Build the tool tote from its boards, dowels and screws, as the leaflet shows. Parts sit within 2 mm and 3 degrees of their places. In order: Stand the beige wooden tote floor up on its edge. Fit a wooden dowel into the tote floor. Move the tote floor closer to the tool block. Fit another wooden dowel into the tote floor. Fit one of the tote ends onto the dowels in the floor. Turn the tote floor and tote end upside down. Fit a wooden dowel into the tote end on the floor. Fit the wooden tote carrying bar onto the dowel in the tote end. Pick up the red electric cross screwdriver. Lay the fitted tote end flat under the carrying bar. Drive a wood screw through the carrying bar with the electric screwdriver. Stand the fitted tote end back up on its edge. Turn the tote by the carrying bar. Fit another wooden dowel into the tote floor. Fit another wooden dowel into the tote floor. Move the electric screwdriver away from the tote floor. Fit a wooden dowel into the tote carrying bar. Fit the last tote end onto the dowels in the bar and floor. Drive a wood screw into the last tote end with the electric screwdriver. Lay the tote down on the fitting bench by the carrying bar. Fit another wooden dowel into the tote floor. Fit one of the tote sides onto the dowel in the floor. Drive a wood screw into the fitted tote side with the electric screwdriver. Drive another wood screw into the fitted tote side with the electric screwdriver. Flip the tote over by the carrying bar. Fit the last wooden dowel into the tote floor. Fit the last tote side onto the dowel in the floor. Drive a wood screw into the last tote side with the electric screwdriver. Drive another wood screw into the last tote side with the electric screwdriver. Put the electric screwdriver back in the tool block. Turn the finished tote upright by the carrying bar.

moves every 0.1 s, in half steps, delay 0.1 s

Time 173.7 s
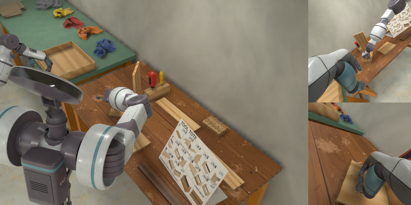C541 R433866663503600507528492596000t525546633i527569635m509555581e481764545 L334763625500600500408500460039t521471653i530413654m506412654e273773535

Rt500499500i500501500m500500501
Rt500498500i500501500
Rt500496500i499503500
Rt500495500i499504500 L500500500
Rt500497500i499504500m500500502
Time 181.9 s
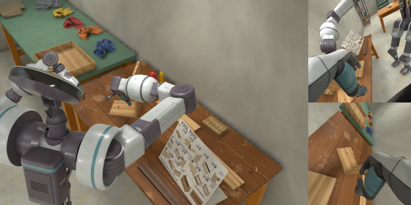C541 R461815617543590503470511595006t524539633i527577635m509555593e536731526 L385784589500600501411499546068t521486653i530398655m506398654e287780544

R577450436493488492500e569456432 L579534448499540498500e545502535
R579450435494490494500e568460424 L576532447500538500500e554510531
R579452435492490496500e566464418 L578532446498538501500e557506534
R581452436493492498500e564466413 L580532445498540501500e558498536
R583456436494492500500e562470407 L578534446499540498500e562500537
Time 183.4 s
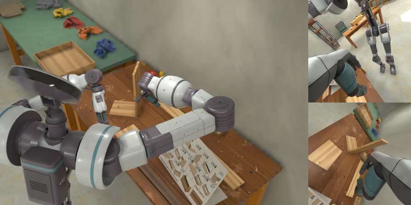C541 R501790584547588503455522586006t524539633i527577635m509555593e569715481 L425802561500600500464500593068t521486653i530398655m506398654e319783562

R594462436495498510500 L582534440500540500500e589486534
R591462439496498512500 L579534443500540500500e596490529
R587462441497498514500 L577532448500538500500e598480528
R588464442497500514500 L576534447500538500500e602482522
R593464445497500516500 L578530446502538499500e607488514
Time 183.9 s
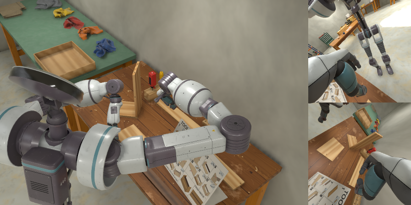C541 R523781568539592502451519585006t524539633i527577635m509555593e577715451 L446811547500600500497500600068t521486653i530398655m506398654e341779570

R597468445495500517500 L579534443500540500500e609484512
R600470447495500517500 L579534443500540500500e610478509
R602470452497500516500 L579530448500540500500e612458510
R603476456498500518500 L578532446499538498500e615464501
R605476460498500518500 L579532448499538498500e616472492
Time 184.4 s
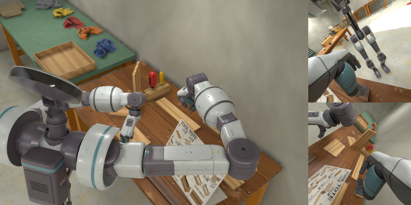C541 R547772555526597500448514584006t524539633i527577635m509555593e578719426 L466819532500600500532500595068t521486653i530398655m506398654e370773573

R607476461498500518500 L578532446499538498500e620466484
R608480463500500517500 L578532446500540500500e619472476
R608480465500500517500 L578530446502540499500e618486461
R603486467497500516500 L572536446502536499500e607504455
R593482470499500515500 L566530454501532497500
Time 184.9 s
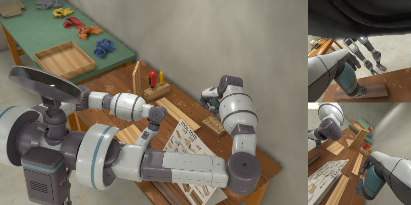C541 R574767545510599500445505584006t524539633i527577635m509555593e577722414 L485827519500600500562501578068t521486653i530398655m506398654e400767567

R575486477500500511500 L553536464499526498500e572520452
R551490483498500507500 L542546470500522500500e557530452
R527494492499500503500 L529558479502516499500
R510496498 L519564487501510497500
L507568495501504497500
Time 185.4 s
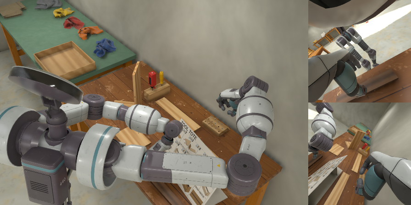C541 R590763539500600500445500583006t524539633i527577635m509555593e577722413 L499838509499600499578501562068t521486653i530398655m506398654e419772555

R498500501 L501570497
L498562501502500499500e495546474
L500550500e493546475
L500530500
L500514500
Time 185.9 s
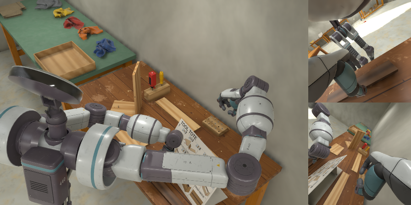C541 R591763539501600500445501583006t524539633i527577635m509555593e577722413 L500854509500600500580500561068t521486653i530398655m506398654e419781549

hold
hold
L499502498
L502516493500502500500
L502530489
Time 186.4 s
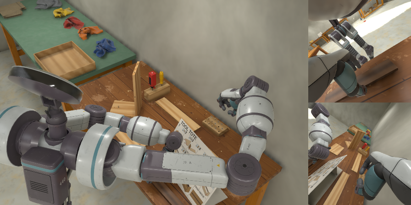C541 R591763539501600500445501583006t524539633i527577635m509555593e577722413 L500856508500600500580500561068t521486653i530398655m506398654e419783548

L503538490500502500500
L501538497500502500500e501528478
L499536498e497538474
L499532498e496532478
L500518500
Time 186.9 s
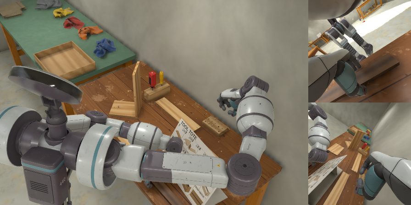C541 R591763539501600500445501583006t524539633i527577635m509555593e577722413 L500865507500600500581500559068t521486653i530398655m506398654e420789543

hold
L500500500
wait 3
L500504500
L500508500
hold
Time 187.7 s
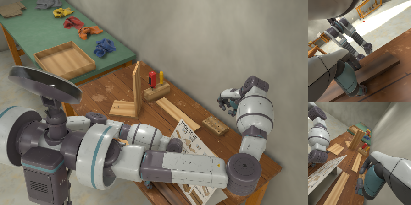C541 R591763539501600500445501583006t524539633i527577635m509555593e577722413 L500867507500600500581500559068t521486653i530398654m506398654e419790542

L500508500500500500500
hold
Lm500500501
L500506500
L500500500t501500501i500499500
L500496500t500497500i500502500m500501500
Lt500494500i500505500m500505500
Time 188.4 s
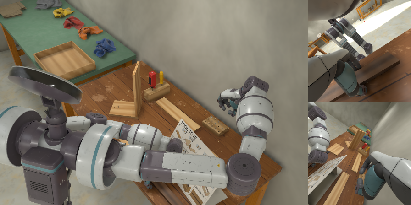C541 R591763539501600500445501583006t524539633i527577635m509555593e577722414 L500867507500600500581500559068t521487653i530398654m506398655e420790542

L500496500t500495500
L500498500t500495500i500505500m500505500
Lt500496500i500505500m500505500
Li500505500m500505500
Lt500497500i500505500m500505500
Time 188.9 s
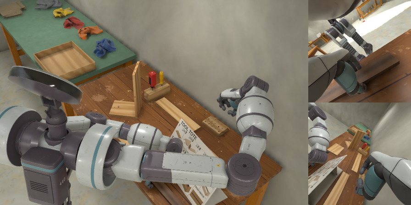C541 R591763539501600500445501583006t524539633i527577635m509555593e577722413 L500866507500600500581500559054t522479653i530405655m506405654e419790542

Lt500496500i500505500m500505500
Li500505500m500505500
Lt500501500i500505500m500501500
Lt501483497i500510498m500505498
Lt503464490i500521494m500511496
Lt505449482i499530490m500516495
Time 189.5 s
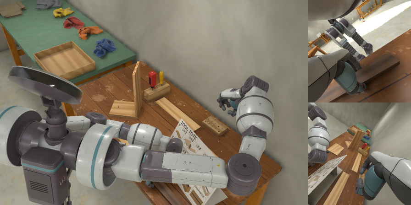C541 R591763539501600500445501583006t524539633i527577635m509555593e577722413 L500866507500600500581500559045t522477653i530412655m506411654e419790542

Li499530490
Lt505450482i499532489m501518495
hold
Lm501518494
L500498500
L500486500
L500470500
L500456500
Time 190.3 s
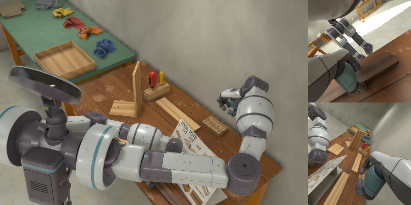C541 R591763539501600500445501583006t524539633i527577635m509555593e577722413 L500866507500600500581500559043t521475653i529412654m505412654e419790543

L500444500
L496424506
L492404514e492460537
L481396528e485430559
L471398543e475420566
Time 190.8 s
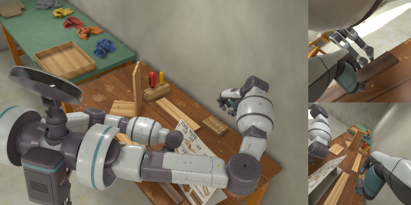C541 R591763539501600500445500583006t524539633i527577635m509555593e577722413 L499849508500600500581500559043t521475653i529412654m505412654e418784548

L457408558e462410571
L448424568e449424565
L440442581e436446557
L434462588e429448556
L434472592e433416561
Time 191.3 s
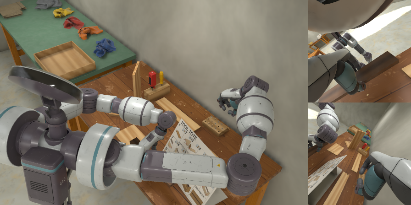C541 R591763539501600500445500583006t524539633i527577635m509555593e577722413 L488828523500600501581499559043t521475653i528412654m505412654e407765565

L434472594e438384559
L432474595e437394549
L432474593e430430536
L432476593e425462527
L432474593e425472523
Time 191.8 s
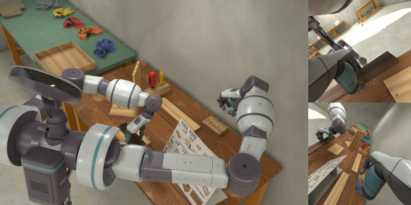C541 R591763539501600500445501583006t524539633i527577635m509555593e577722413 L471822546500600500581500559043t521475653i528412654m505412654e390744578

L436476587e431474516
L443480576e441474513
L459484556e461462510
L473490536e479456508
L487494517e493468505
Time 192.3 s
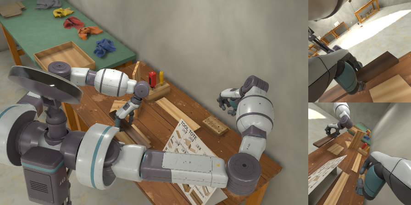C541 R590763539501600500445501583006t524539633i527577635m509555593e577722413 L456817567500600500581500559043t521475653i528412654m505412654e374736582

L496494508e498484501
Le500498500
hold
B499501500
B494505499
